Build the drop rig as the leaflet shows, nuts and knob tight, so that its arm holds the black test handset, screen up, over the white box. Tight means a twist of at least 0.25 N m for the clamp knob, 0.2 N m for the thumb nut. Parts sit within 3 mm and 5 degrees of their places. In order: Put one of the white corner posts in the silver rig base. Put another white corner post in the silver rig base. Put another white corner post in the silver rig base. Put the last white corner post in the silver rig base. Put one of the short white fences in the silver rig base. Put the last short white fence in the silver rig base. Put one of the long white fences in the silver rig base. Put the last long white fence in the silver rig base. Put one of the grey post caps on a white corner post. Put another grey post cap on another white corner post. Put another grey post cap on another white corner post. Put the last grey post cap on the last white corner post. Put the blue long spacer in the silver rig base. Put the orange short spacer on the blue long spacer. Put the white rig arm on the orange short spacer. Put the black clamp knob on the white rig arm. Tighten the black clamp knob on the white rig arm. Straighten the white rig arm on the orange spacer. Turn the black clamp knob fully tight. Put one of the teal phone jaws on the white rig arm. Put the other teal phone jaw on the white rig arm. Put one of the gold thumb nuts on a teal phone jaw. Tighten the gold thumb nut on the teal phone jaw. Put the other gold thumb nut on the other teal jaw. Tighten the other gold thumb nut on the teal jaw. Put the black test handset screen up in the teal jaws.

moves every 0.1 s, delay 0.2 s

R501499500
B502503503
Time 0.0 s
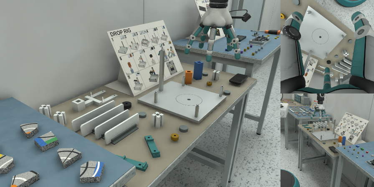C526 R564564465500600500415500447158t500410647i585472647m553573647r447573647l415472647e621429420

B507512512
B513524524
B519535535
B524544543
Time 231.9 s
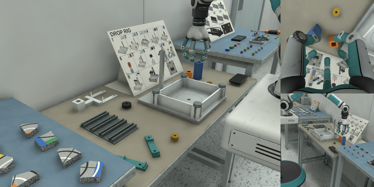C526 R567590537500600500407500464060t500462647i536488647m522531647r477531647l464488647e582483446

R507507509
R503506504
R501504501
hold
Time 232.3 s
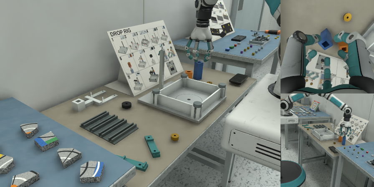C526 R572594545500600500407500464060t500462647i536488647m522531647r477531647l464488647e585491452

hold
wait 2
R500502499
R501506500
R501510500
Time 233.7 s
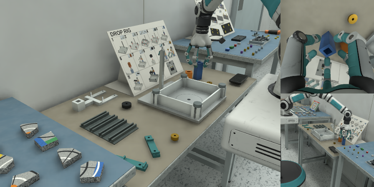C526 R572601546500600500407500464060t500462647i536488647m522531647r477531647l464488647e585495454

Rt500505500i495501500m497496500r503495500l505502500
Rt500505500m497496500
Rt500505500i495502500m497496500r503496500l505501500
Rt500505500i495502500m497495500r504496500l505501500
Rt500505500i495502500m497496500r504496500l505501500
Rt500505500i495502500m496495500r503495500l505502500
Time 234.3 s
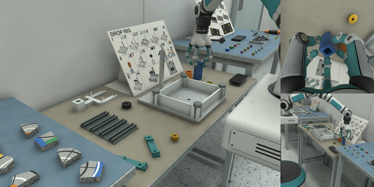C526 R572601546500600500407500464050t500467647i532489647m520527647r480527647l469490647e585495454

Rt500505500i495502500m496495500r503495500l505502500
Rt500505500i495502500m496495500r503495500l505502500
Rt500505500i495502500m496495500r504495500l505502500
Rt500501500i495502500m499499500r501499500l505502500
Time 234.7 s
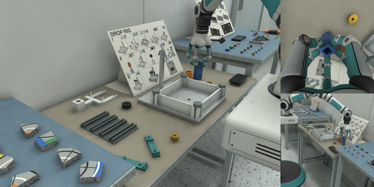C526 R572601546500600500407500464038t500473647i526492647m516522647r484522647l474492647e585495454

Ri499500500m500499499l506502500
Rt500505498i495501498m496493497r504494497l505501498
Rt500511495i487504493m491486492r509487492l512503493
Rt500516493i480506489m487481489r513481489l518505489
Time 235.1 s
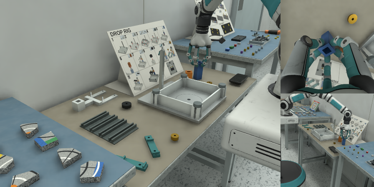C526 R572601546500600500407500464035t500475647i524493648m514521648r485521648l478493648e585494454

Rt500513494i483505492m490485492r509486492l515505492
Ri484505492m492486492
Rm493486493r507487493
Rr506487493l514504492
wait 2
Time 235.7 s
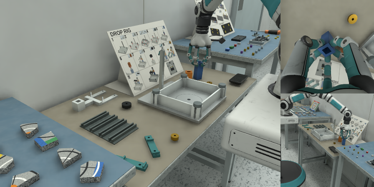C526 R572601545500600500407500464029t500476647i522493647m511519647r488518646l479493646e585495454

R500496499t500513494m494486493
R500492499
R498485497500499500500
R496477494i484504492m495485493r505486494
R493466492500497500500t500514493i483505491m494484492r505485493l515504492
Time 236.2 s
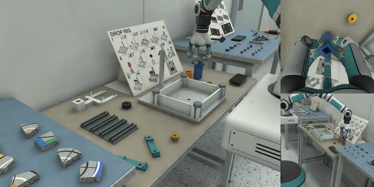C526 R572598545500600500407500463029t500476647i522493647m512519647r488518646l479493646e585493453

R490458491500496500500t500516492i481505489m493482490r507484491l517505490
R487455489500494500500t500517491i479506488m492481489r508482490l519506489
R484455486500493500500t500518491i478506487m492480488r509481489l520506488
R480456481500490500500m492480489r508481490
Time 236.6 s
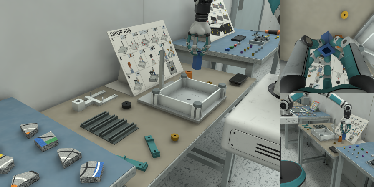C526 R569584542500600500409500459029t500476647i522493647m512518647r488518646l479493646e584487449

R476459476500487500500
R473464474500486499500
R472467475501486499500
R473466476501485500500
